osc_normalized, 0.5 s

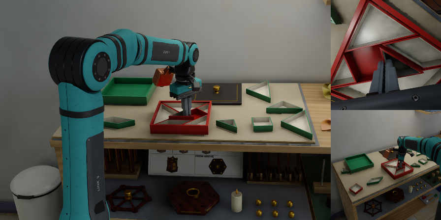R 687 -25 856, 0 0 -100, -88 47 0, 2. Camera -607 -611 1556, 80 42 -43, 43 -90 -6

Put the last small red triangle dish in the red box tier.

[-0.002, 0.006, -0.028, 0.000, 0.000, 0.000, 1.00]
